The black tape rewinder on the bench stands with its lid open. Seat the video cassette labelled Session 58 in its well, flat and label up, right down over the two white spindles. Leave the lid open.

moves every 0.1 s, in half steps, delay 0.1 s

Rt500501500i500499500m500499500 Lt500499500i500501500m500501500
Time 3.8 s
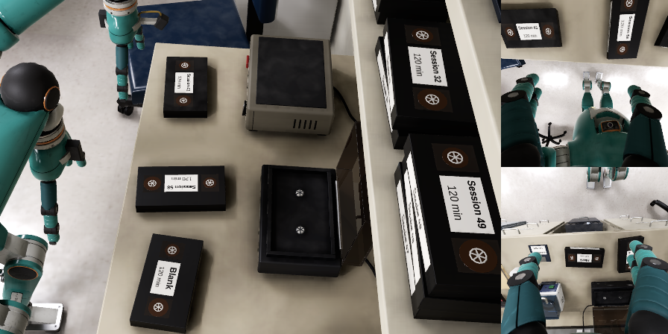C552 R437703394499600499504501600126t500425646i512574647m488574647e406680337 L452710480500600501496501400126t500575645i512426647m488426647e427687540

R501504504498496500500t500509500i500491500m500491500 L505504497498504500500t500491500i500509500m500509500
R504512513494490501500t500512500i500488500m500488500e508494513 L511510493494510497500t500488500i500512500m500512500e497502506
R511524526488480502500t500511500i500489500m500489500e513484526 L520520487489518494500t500489500i500511500m500511500e494500511
R515532538482470502500t500508499i500490499m500490499e517476541 L531528480485526494500t500491500i500511500m500511500e492500515
R519544551477462503500t500507500i500489500m500489500e531480557 L542540473479534493500t500493500i500511500m500511500e498514514
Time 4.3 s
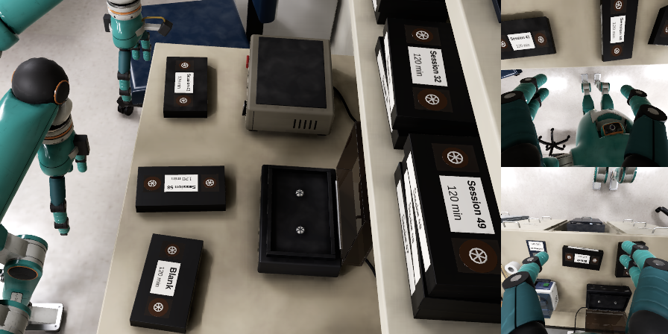C552 R438707398499600493493507599107t500437646i512561647m488561647e408678340 L455713477502600494486495401107t500563646i512438647m488438647e427688541

R522556562471452502500t500506500i500489500m500489500e540480576 L553548467471544490500t500494500i500511500m500511500e508536515
R525564568467446504500t500506500i500488500m500488500e544484589 L560554462467550487500t500494500i500511500m500511500
R527566570465444503500t500507500i500489500m500489500e547492597 L562556460468552485500t500494500i500511500m500511500
R527568570467442504500t500507500i500489500m500489500e538494602 L562558458468552485500t500493500i500511500m500511500e526572500
R525568570467442504500t500508500i500489500m500489500e532500605 L560558458465552487500t500492500i500511500m500511500
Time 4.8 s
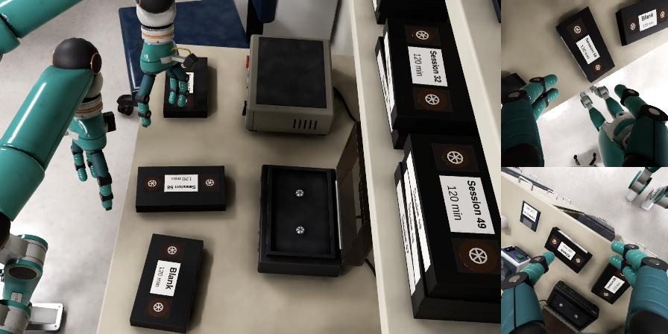C552 R445723414505593464448533579081t500447646i512545647m488545647e419673361 L470727467503594467444474421082t500554646i512454647m488454647e430697544

R525566570465442503500t500509500i500495500m500495500e530510607 L562560458465552487500t500491500i500505500m500505500
R525566570467444504500t500509500i500495500m500495500e520508608 L564556458468550485500t500491500i500505500m500505500
R523566568467444504500t500509500e512514603 L562558458468550485500t500491500i500503500m500503500
R524564564467444502500t500499500i500499500m500499500 L560558460470550486500t500492500
R520560559471450502500t500506499i500493499m500493499 L556554463471544488500t500495499i500507499m500507499
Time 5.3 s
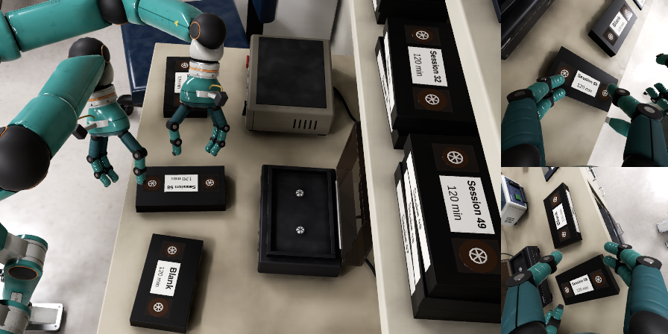C552 R452741433527579444416547526061t500459646i512537647m488537647e425675391 L487743454489580441412464468061t500541646i512463647m488463647e438717537

R518548549477458503500t500504500i500499500m500499500 L547542468477536489500i500501500m500501500
R511536536484468502500t500508499i500495499m500495499 L534532476483528492500t500493499i500505499m500505499
R507524523488480500500t500516497i500490498m500490498 L523522483489520494500t500499500i500498500m500498500
R504514513494488499500t500501500i500502500m500502500 L514512490493510495500
R503506506 L505504497498504498500
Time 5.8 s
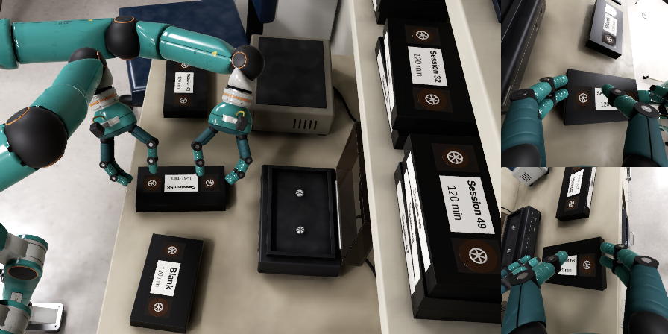C552 R456751443542569442412547491048t500466645i512531646m488531646e427683408 L497752447476570432405467500050t500534645i512467646m488467646e444726518

R500500502
R500498500500500500500 L500500500
hold
R500500500
R500508498 L500504500
R500516498 L502510502
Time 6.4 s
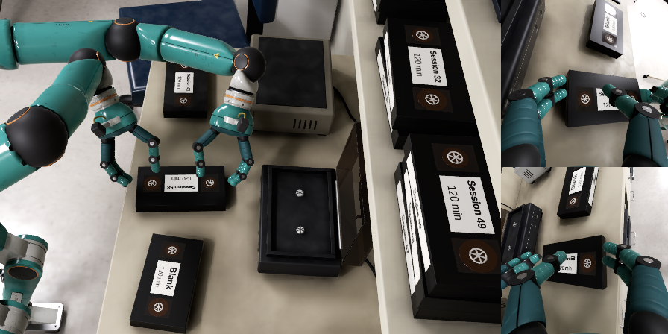C552 R457752444544569442412547489054t500464645i512535646m488535646e427684408 L497752447476569432405468502054t500536645i512465646m488465646e445726517

R500522498 L502518502
R500526498 L502522500
R502522498 L498520500
R506514499 L496514499
R510508501 L492508501
